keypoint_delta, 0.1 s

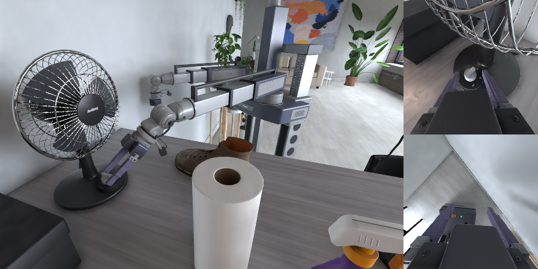R -262 455 1080, 0 100 0, -43 0 90, 80. L -276 371 455, -67 65 -36, -48 0 88, 56. Camera 1336, 0 46 89, 100 0 0

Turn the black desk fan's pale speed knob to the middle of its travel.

R500500500 L495499500501501497502501498
